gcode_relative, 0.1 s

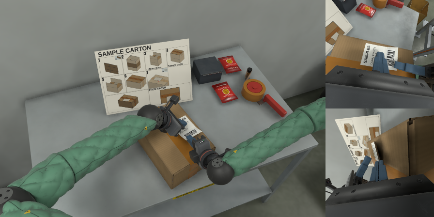R 668 51 158, 91 3 -41, -41 -7 -91, 0. L 731 52 177, 11 -69 -71, -99 -17 1, 0. Base. Camera 184 385 1110, 55 -25 -80, -39 -92 2

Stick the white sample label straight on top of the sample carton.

T1 G91 G1 X0.8 Y-0.1 Z-0.6 A0.0 B0.0 C0.0 S0.0
T2 G91 G1 X-0.6 Y-3.0 Z-3.0
